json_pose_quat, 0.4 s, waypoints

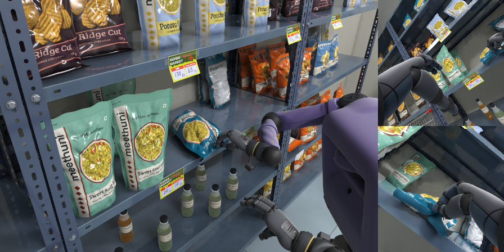R 621 -186 959, 70 -49 -52, 42 -30 85, 0, tips 19 46 101, 26 37 104, 7 37 104. L 565 219 974, 63 -56 -53, -42 33 -85, 83, tips 17 11 104, 26 -92 107, 7 -92 107. Camera 732 795 1547, 0 -89 -46, -100 0 -1
{"right": {"position": [0.621, -0.186, 0.959], "rotation": [0.434, 0.775, 0.400, 0.227], "gripper": 0.000, "thumb": [0.019, 0.046, 0.101], "index": [0.026, 0.037, 0.104], "middle": [0.007, 0.037, 0.104]}, "left": {"position": [0.565, 0.219, 0.974], "rotation": [0.193, -0.371, 0.793, -0.444], "gripper": 0.083, "thumb": [0.017, 0.011, 0.104], "index": [0.026, -0.092, 0.107], "middle": [0.007, -0.092, 0.107]}}

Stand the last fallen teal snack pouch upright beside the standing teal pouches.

{"right": {"position": [0.620, -0.175, 0.956], "thumb": [0.019, 0.059, 0.094], "index": [0.026, 0.025, 0.096], "middle": [0.007, 0.032, 0.101]}, "left": {"position": [0.566, 0.218, 0.974], "rotation": [0.190, -0.365, 0.795, -0.445]}}
